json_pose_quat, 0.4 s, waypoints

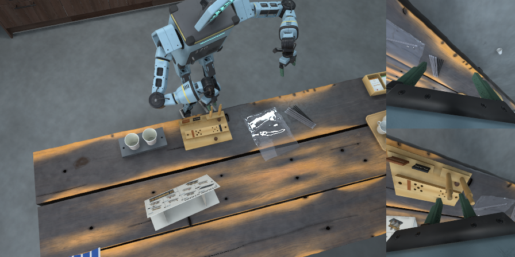R 409 -144 937, 24 6 -97, -28 96 0, 40. L 445 404 997, 33 9 -94, -27 96 -1, 110. Base. Camera 1168 -717 2741, -35 20 -92, 50 87 0
{"right": {"position": [0.409, -0.144, 0.937], "rotation": [0.123, -0.141, 0.982, 0.015], "gripper": 0.040}, "left": {"position": [0.445, 0.404, 0.997], "rotation": [0.172, -0.132, 0.976, 0.020], "gripper": 0.110}, "base": [0.000, 0.000, 0.000]}

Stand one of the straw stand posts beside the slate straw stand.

{"right": {"position": [0.409, -0.144, 0.914], "rotation": [0.124, -0.140, 0.982, 0.015]}}
